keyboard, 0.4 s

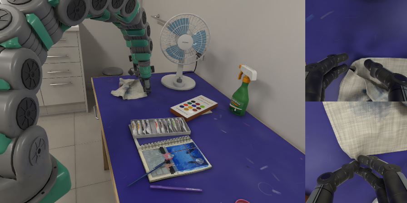R 5 471 930, 16 99 7, -18 -4 98, 0, tips 0 -1 144, 12 10 145, -12 2 147. L -46 454 1079, 17 98 7, 25 3 -97, 29, tips 0 24 145, 12 -23 146, -12 -23 146. Camera 498, 3 50 87, 100 -7 0

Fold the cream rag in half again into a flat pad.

L> a32 r45 s20 e7 j3
